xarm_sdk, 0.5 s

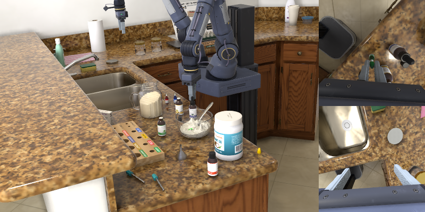R 357 -549 239, 0 0 -100, -17 -99 0, 110. L 352 372 72, 1 2 -100, 78 63 2, 12. Base. Camera 1149 1941 732, -35 -86 -37, -91 40 -7
right.set_servo_cartesian([357.1, -549.3, 239.4, 179.8, 0.2, -9.8])
right.set_gripper_position(850)
left.set_servo_cartesian([352.1, 372.3, 71.6, 179.0, -0.3, 129.1])
left.set_gripper_position(92)
base.move(0.0, 0.0, 0.0)

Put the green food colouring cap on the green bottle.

right.set_servo_cartesian([357.0, -549.2, 239.5, 179.8, 0.2, -9.8])
left.set_servo_cartesian([352.9, 373.0, 58.9, 179.0, -0.3, 129.1])
left.set_gripper_position(0)
base.move(0.0, -0.2, 0.0)
